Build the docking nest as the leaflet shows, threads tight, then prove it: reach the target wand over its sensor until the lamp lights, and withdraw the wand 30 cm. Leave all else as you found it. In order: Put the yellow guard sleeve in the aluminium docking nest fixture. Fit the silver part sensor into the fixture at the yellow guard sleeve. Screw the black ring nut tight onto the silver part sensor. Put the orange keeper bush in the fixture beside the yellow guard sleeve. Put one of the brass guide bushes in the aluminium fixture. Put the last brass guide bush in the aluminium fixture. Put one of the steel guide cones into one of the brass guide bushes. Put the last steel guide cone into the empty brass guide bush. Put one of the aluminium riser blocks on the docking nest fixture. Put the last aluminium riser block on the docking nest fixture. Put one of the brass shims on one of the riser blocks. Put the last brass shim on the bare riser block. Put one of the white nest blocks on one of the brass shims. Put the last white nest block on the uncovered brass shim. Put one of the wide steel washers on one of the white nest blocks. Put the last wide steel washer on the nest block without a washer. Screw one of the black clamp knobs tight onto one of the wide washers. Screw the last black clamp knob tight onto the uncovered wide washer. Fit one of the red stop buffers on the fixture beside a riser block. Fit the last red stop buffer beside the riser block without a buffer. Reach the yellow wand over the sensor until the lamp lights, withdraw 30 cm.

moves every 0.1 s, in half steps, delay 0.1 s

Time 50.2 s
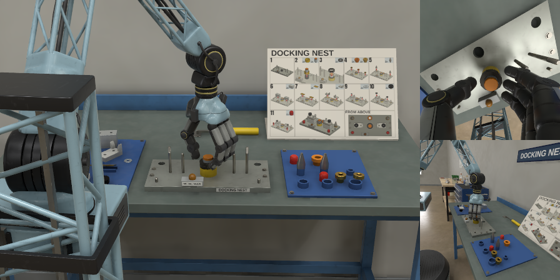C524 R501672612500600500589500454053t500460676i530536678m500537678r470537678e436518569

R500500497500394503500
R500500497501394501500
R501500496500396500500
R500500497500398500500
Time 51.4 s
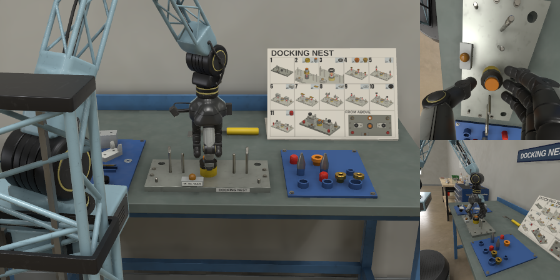C524 R502672611500600499485501599053t500460676i530536678m500537678r470537678e455514554

R501500501500398500500
R503500503499398501500
R501500501501398501500
R501500501501398501500
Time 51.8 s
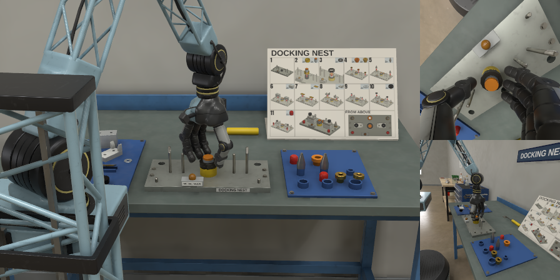C524 R502672611501600499424501565053t500460676i530536678m500537678r470537678e461514550

R501500501500398500500
R500500503500398500500
R500500503500398500500
R500500503500398500500
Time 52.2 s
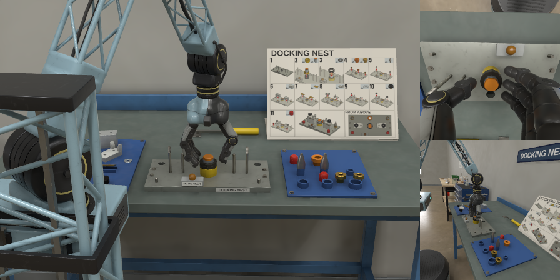C524 R502672612501600500400501499053t500460676i530536678m500537678r470537678e468514546

R500500503500396500500
R497502503500408500500t500503499i500498500m500498500r500498500
R500512500500446500500t500506500i500496501m500496501r500496501
R499518501
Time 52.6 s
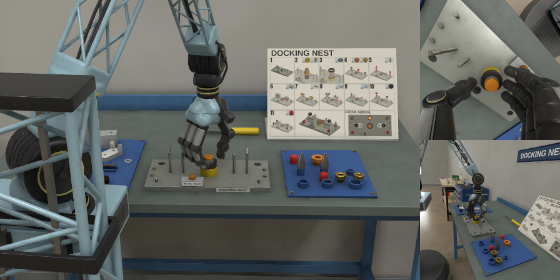C524 R502672612501600500423501437052t500461676i530536678m500536678r470536678e474516542

R500518500501498501500t500505500i500495500m500500501r500496500
R500510500501514501500t500501500i500499500m500498500r500499500
R501504499500552500500t500506498i500497499m500495498r500497499
R501500499500586500500t500514496i500494498m500490497r500493498
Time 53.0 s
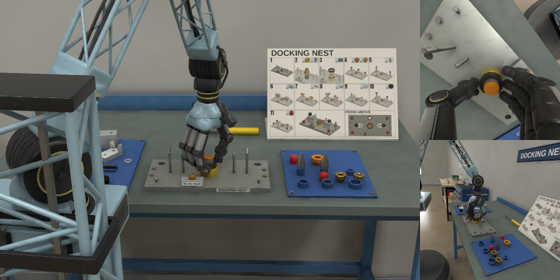C524 R502675612500600500420500439047t500466676i530532678m500536679r470532678e476517543

R500498497500604500500t500522493i500489497m500486496r500489497
R500498497500608500500m500485497
R499500499499608499500i500492498m500483496r500493498
R497498497499608499500t500516495i500496500m500483497r500496500e456494528
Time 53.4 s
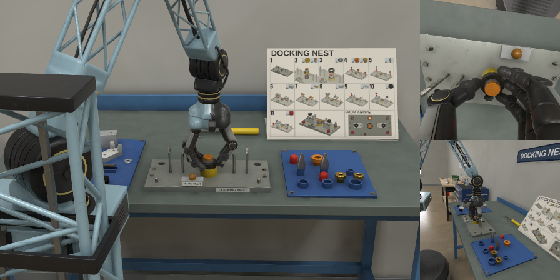C524 R503676611500600500401500516043t500471675i530521675m500537679r470522675e469516548

R496498499500608500500t500512497i500500501m500485498r500499501
R496498499500608500500t500510497i500503501m500487498r500502501
R496500499499608499500t500506498i500505501m500489498r500504501
R497500500499608499500t500504499i500505501m500490498r500505501
